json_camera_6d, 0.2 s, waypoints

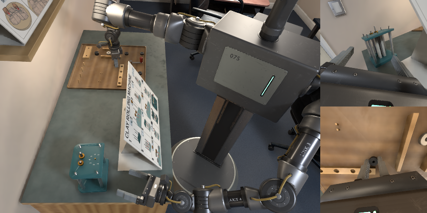R -276 -267 1365, -7 64 77, -27 -75 60, 24. L -123 277 800, -95 -28 14, 22 -31 92, 110. Base. Camera 920, 7 -64 -77
{"right": {"position": [-0.276, -0.267, 1.365], "rotation": [-0.960, 0.168, -0.223, -0.271, -0.753, 0.600], "gripper": 0.024}, "left": {"position": [-0.123, 0.277, 0.800], "rotation": [0.213, -0.911, -0.355, 0.223, -0.308, 0.925], "gripper": 0.110}, "base": [0.000, 0.000, 0.000]}

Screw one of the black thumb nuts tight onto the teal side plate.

{"right": {"position": [-0.276, -0.268, 1.363], "rotation": [-0.960, 0.168, -0.223, -0.271, -0.753, 0.600], "gripper": 0.000}, "left": {"position": [-0.123, 0.277, 0.800], "rotation": [0.213, -0.911, -0.355, 0.223, -0.308, 0.925], "gripper": 0.110}, "base": [0.000, 0.000, 0.000]}
